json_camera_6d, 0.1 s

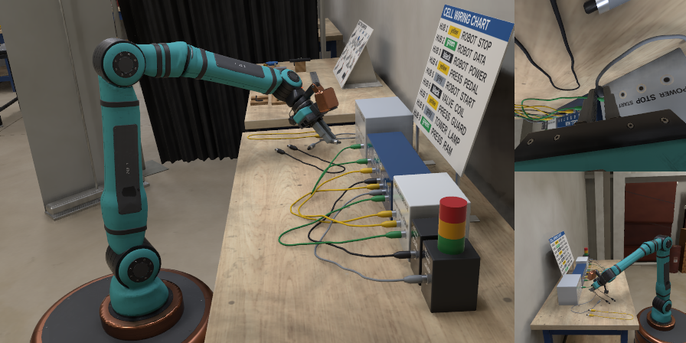R 229 -106 1694, 61 77 -17, 62 -33 71, 14. Base. Camera 608, -8 -93 -37
{"arm": {"position": [0.229, -0.106, 1.694], "rotation": [-0.494, 0.540, 0.681, 0.618, -0.333, 0.712], "gripper": 0.014}, "base": [0.000, 0.000, 0.000]}

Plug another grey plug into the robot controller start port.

{"arm": {"position": [0.237, -0.107, 1.690], "rotation": [-0.567, 0.588, 0.577, 0.458, -0.357, 0.814], "gripper": 0.000}, "base": [0.000, 0.000, 0.000]}
